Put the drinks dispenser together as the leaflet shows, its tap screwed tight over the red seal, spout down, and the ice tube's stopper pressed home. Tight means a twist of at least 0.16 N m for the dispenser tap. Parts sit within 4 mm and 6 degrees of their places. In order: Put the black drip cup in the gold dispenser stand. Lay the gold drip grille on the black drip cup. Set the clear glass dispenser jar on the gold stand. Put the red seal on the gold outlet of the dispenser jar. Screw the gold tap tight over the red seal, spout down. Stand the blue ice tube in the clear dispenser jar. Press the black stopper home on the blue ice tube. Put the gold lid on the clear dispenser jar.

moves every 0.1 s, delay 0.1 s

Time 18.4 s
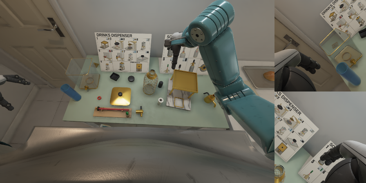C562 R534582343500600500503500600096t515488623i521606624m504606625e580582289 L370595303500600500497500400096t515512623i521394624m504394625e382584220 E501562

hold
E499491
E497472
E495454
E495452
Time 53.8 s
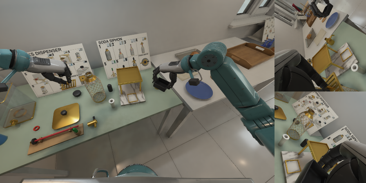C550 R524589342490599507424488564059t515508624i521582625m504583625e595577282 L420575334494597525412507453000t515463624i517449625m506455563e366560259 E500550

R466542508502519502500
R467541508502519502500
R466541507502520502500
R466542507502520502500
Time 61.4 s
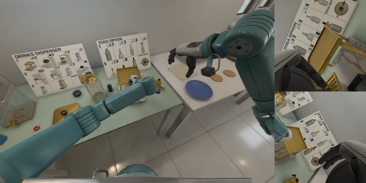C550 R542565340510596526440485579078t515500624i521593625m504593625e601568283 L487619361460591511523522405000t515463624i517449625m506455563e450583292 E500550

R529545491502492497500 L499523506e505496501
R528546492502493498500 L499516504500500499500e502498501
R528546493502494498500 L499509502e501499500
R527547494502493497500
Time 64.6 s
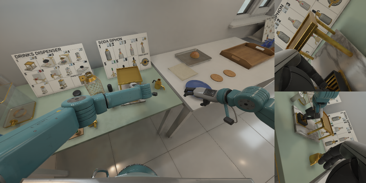C550 R571610333510593536421485560078t515500624i521593625m504593625e623568241 L487637363476597508533516407000t515463623i517449625m506455563e446576298 E500550

hold
hold
L500500500
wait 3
Lt502492498i501507498
Lt501497499i501503499
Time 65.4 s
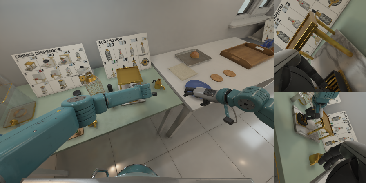C550 R571610333510593536421485560078t515500624i521593625m504593625e623568241 L487637363476597508533516407000t515463623i517449625m506455563e446576298 E500550

Lt500501500i500500499
Lt500501500i500499500
L500501500t500501500i499497500
Lt500501500i499494501
Lt500504500i499492500m500500501
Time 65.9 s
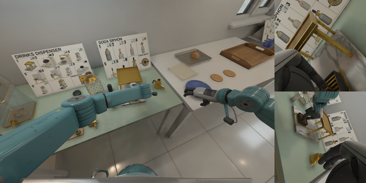C550 R571610333510593536421485560078t515500624i521593625m504593625e623568241 L487637363476597508533516407000t514466624i517450625m506455563e446576298 E500550

Lt501509500i498482499m500501505
Li499486498m500500506
Lt501503501i499492500m500500503
Lt501502501m500502504
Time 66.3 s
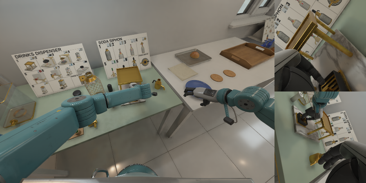C550 R571610333510593536421485560078t515500624i521593625m504593625e623568241 L487637363476597508533516407011t515472623i515434624m506456568e446576298 E500550

Lt501503501i500501501m500502504
Lm500501504
hold
Lt500504501m500499502
R499500500t500503500i500498500m500498500
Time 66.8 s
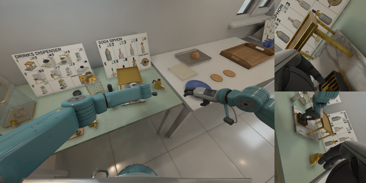C550 R571610333510593536421485560078t515500624i521593625m504593625e623568241 L487637363476597508533516407010t515472624i515434626m507457572e446576298 E500550

R491501499501497499500m500499500 L500498500m500499502
R481502499502493497500t500508501i500495501m500498500 L499493499t501505501
R472501499503490496500t500504500i500496500m500496500 L500483497
R465500500504487496500t500506500i500494500m500494500 L500472494t500498500
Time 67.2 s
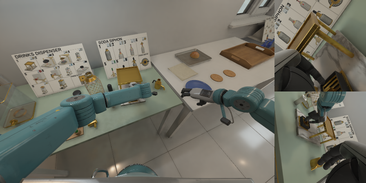C550 R566610332510592539417486554070t516505625i521589626m504591625e622570242 L487635363476597508533516407015t515475625i515434626m507456574e445576298 E500550

R462499500504486496500t500509500i500490500m500489500 L494464491501504501500
R462499499504486495500t499511500i500489500m500488500 L486460490503508502500t500496499
R467499499504488496500t499510500i500489500m500488500 L474460493505513502500e449486506
R475500500503491497500t500508500i500495500m500495500 L464462496507519502500t500499500e436482502
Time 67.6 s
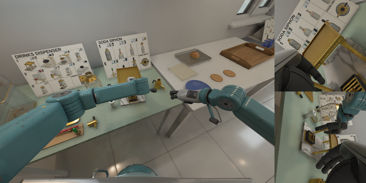C550 R550610333508588546407490536048t515515625i521578626m504579625e616577249 L483619359476596513524519405011t516472625i515435626m507456574e436573301 E500550

R485500500501494499500t500502500i500496500m500495500 L458462497507522503500e429479495
Rt500498500m500499500 L455461498508522503500e429476487
R500500500500500500500t500504499i500495499m500497499 L456461499508522503500e431474480
Rt500501500i500499500m500499500 L457461498508522503500e435472473
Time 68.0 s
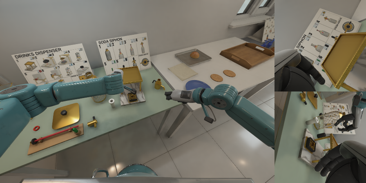C550 R545610333506588548405491529039t515519625i521572626m504573625e613580253 L466602359480592532493531405011t516472625i515435626m507456574e407564300 E500550

Rt500507499i500496499m500498500 L457461499507522503500
Rt500501500i500502500m500500501 L456461501508522503500
Rt500499500 L456462500508523502500
Rm500501500 L456462499507522502500
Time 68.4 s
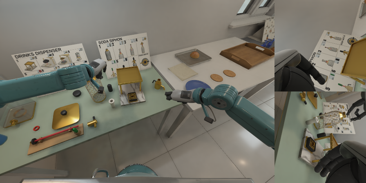C550 R545610333506588548405491530033t515523624i521571625m504572626e613580253 L448585360489587548462541417011t516472625i515435626m507456574e381552286 E500550

L463467500507518502500
L472476501506514501500
L484487501503508500500
L494495500501503500500
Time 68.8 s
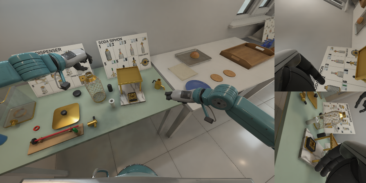C550 R545610333506588548405491530036t515521624i521572625m504573625e613580253 L434573360500582558442547433011t516472625i515435626m507456574e367543268 E500550

L499500500
hold
hold
B500504502
B501512506
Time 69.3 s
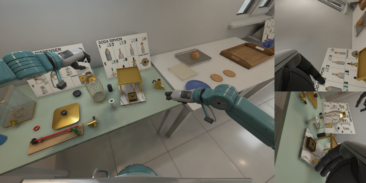C550 R545610333507588548405491530036t515521624i521572625m504573625e613580253 L433572360501582558441547434011t516472625i515435626m507456574e366542267 E500550

B502521512
B502531517
B502540522
B503547526
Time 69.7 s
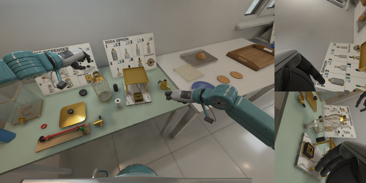C550 R545610333506588548405491530036t515521624i521572625m504573625e612580253 L433572360500582558441547434011t516472625i515435626m507456574e365542267 E500550

B503553529
B503559532
L499500500 B503563534
B503565536
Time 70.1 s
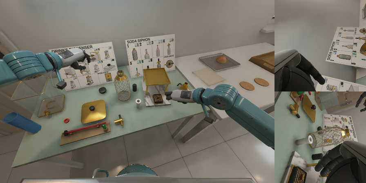C550 R545610333506588548405491530036t515521624i521572625m504573625e612580253 L433572360500582558441547434011t516472625i515435626m507456574e365542267 E500550

B503565536
B503565536
B503563535
B502560533
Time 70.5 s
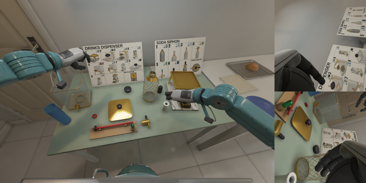C550 R545610333507588548405491530036t515521624i521572625m504573625e613580253 L433572360501582558441547434011t516472625i515435626m507456574e366542267 E500550

B502556531
B503550528
B503543524
B502535519
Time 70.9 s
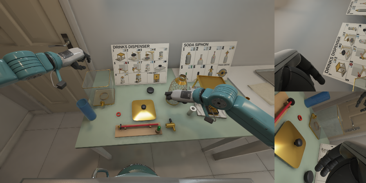C550 R545610333507588548405491530036t515521624i521572625m504573625e613580253 L433572360501582558441547434011t516472625i515435626m507456574e366542267 E500550

B502526514
B501517509
B500507504
hold
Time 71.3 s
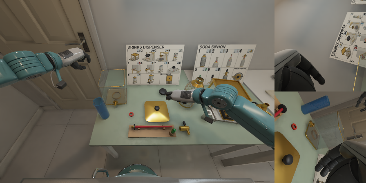C550 R545610333507588548405491530036t515521624i521572625m504573625e613580253 L433572360501582558441547434011t516472625i515435626m507456574e366542267 E500550

hold
hold
hold
hold
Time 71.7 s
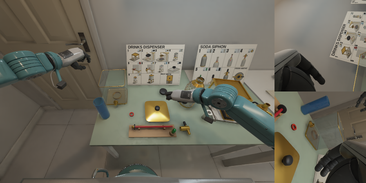C550 R545610333507588548405491530036t515521624i521572625m504573625e613580253 L433572360500582558441547434011t516472625i515435626m507456574e366542267 E500550

hold
hold
Lt499503500i500496501m500500502
Lt499513502i500484502m499500515
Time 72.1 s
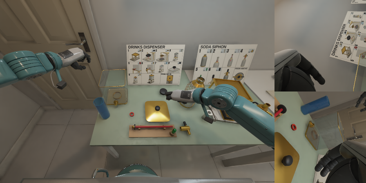C550 R545610333507588548405491530036t515521624i521572625m504573625e613580253 L433572360500582558441547434011t516472625i515434626m507456575e366542267 E500550

Lt499527501i501474501m497483538
Lt500534498i505469498m497452546
Lt501527496i504476496m498441531
Li504487497m500457510
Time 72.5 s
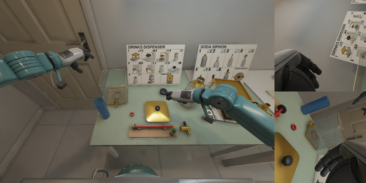C550 R545610333507588548405491530036t515521624i521572625m504573625e613580253 L433572360500582558441547434073t515502625i518403626m503426622e366542267 E500550

Li502495499m501479500
Lt500502500
hold
hold
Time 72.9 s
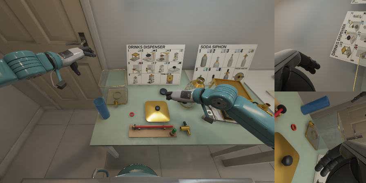C550 R545610333507588548405491530036t515521624i521572625m504573625e613580253 L433572360500582558441547434096t515512623i521394624m504394625e366542267 E500550

R490491505500498500500 L502505502500505503500t500496501i500502501m500502500
R480482510501497499500 L503510504500510507500t500493502m500501500
R469474516502495498500 L505514506499514511500t500490502i500504501m500502500
R463469520502494498500 L507516506499517513500t500494500i500506500m500505500
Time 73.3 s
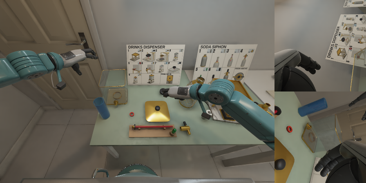C550 R539605336506587549404492527036t515521624i521572625m504573625e610581258 L434575361500582558432542440096t515507624i521396625m504395625e366541268 E500550

R460467522502494498500 L508517507500519514500t500491500i500510500m500510500
R459468523502494498500 L507518507500519514500t500491499i500512500m500512500
R457473523502493498500 L506518507500519515500t500489500i500512500m500512500
R456479523502493498500 L505518507499519515500t500489500i500512500m500512500
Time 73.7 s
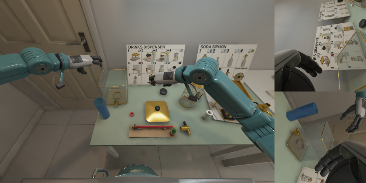C550 R522591346504585552402494517036t515521624i521572625m504573625e596581277 L437583364499582557411526462072t516496624i521410625m504406625e369537274 E500550

R454486523502493498500 L506519507499519514500t500488500i500512500m500512500
R453492523502493498500 L507519507499519513500t500494500i500512500m500512500
R452500524502494499500 L506515505500516511500t500492500i500505500m500512500
R453507525503494499500 L505510503500511508500t500498500i500505500m500505500
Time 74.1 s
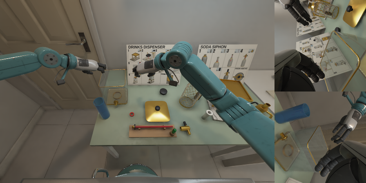C550 R502586356502584554400498507036t515521624i521572625m504573625e579576292 L440591367498582557401506488046t516484625i521425625m504422625e375537282 E500550

R453512524503493499500 L502505501500506505500t500497500m500504500
R455513522503494499500 Lt500501500i500501500m500501500
R463512518502495499500 Lt500495499i500503499m500503499
R474509514502496499500 Lt500498500i501500500m500501500
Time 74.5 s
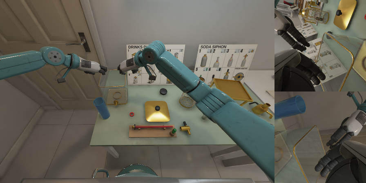C550 R482590366499583556400500498036t515521624i521572625m504573625e561572299 L441593368498582557400500496039t516481625i521428625m504427625e377538285 E500550

R487505508 L501500500t500497500i500502500
Lt500494499i500504500m500502500
Lt499500500i500499500m500499500
Lm500499500
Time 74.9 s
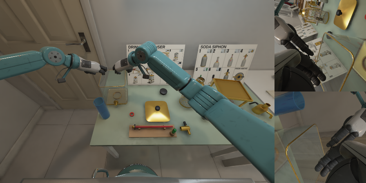C550 R477592369498582558400501495036t515521624i521572625m504573625e554570301 L441593368498582557400500495031t516476624i521431625m504429625e377538285 E500550

hold
Lt500501500
R501504500 L499505500
R501512500 L499512499
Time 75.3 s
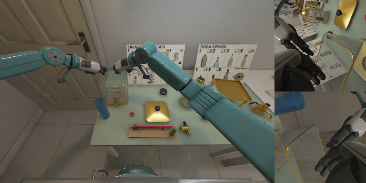C550 R477592369498582558400500495036t515521624i521572625m504573625e554570301 L441593368498582557400500495035t515478624i521428625m504428625e377538285 E500550

R501520500 L499519499
R501524500499500500500 L499523499e501507501
R501524500 L499523499e502507502
R501522500 L499520500
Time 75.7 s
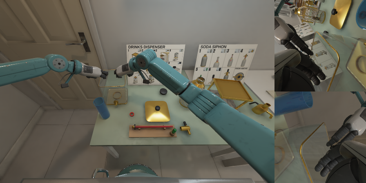C550 R478601369498582557400500495036t515521624i521572625m504573625e554573299 L440601367498582557400500495035t515478624i521428625m504428625e378541285 E500550

R500517500 L500516500
R500512499 L500513500
R500507500 L500508500
L500503500
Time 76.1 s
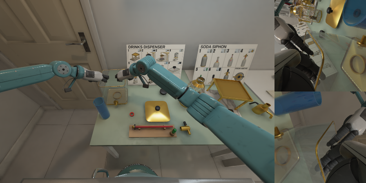C550 R478607369498582557400500495036t515521624i521572625m504573625e554576297 L440608367498582557400500495035t515478624i521428625m504428625e379544285 E500550

hold
hold
R498500499 L501500501
R497501499501501500500t500503500i500498500m500497500 Lt500498500i500502500m500502500
R498501499t500505500i500496500m500495500 L501500501t500495500i500504500m500505500
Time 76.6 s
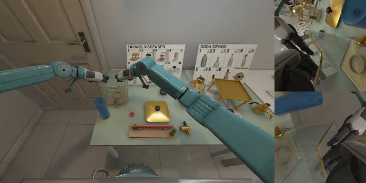C550 R478608369498582557400500495036t515521624i521572625m504573625e554577297 L440608368498582557400500495035t515478624i521428625m504428625e379545286 E500550

Ri500496500m500495500 Li500504500
Rt500504500i500496500m500495500 Lt500496500i500504500m500505500
Rt500504500i500496500m500495500 Lt500496500i500504500m500505500
Ri500496500m500495500 Li500504500m500505500
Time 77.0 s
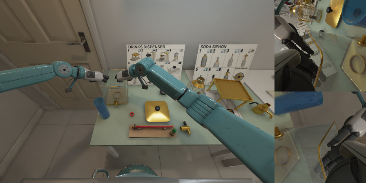C550 R477608369498582558400500496026t515526624i521568625m504567625e553577297 L441608368498582557400500495026t515474624i521432625m504433625e379545286 E500550

Rt500504500i500496500m500495500 Lt500496500i500505500m500505500
Rt500504500i500496500m500495500 Lt500496500i500505500m500505500
Rt500504500i500496500m500495500 Lt500496500i500505500m500505500
Rt500504500i500495500m500494500 Lt500496500i500505500m500505500
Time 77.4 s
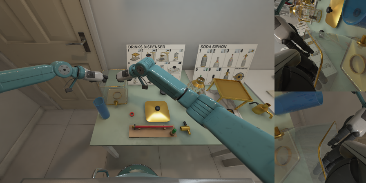C550 R477608369498582558400500496016t515531624i521563625m504561626e554577297 L441608368498582557400500495015t515469624i521438625m504439625e379545286 E500550

Rt500504500i500495500m500494500 Lt500496500i500505500m500505500
Rt500504500i500495500m500494500 Lt500496500i500505500m500505500
Rt500504500i500495500m500499499 Lt500496500i500505500m500501500
Rt500504500i500495500m500500499 Lt500496500i500506500m500500499
